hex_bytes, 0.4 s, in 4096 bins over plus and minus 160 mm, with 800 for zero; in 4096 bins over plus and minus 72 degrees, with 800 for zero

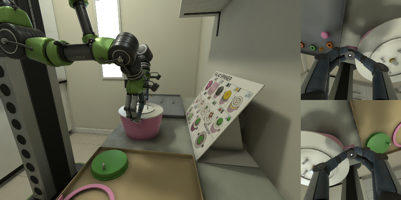R -53 204 471, -3 100 -6, -39 -6 -92, 15, tips 0 -17 144, 12 16 145, -12 16 146. L -32 205 698, 0 100 6, -1 6 -100, 15, tips 0 17 144, 12 -14 146, -12 -17 146. Base. Camera 336, 0 29 96, 100 1 0

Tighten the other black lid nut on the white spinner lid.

80F80C7FA7FF7CAC94FE98007F08088008008008008008007F77FD80180283DC68FF580081F80D8007DD8138007E280B800800800
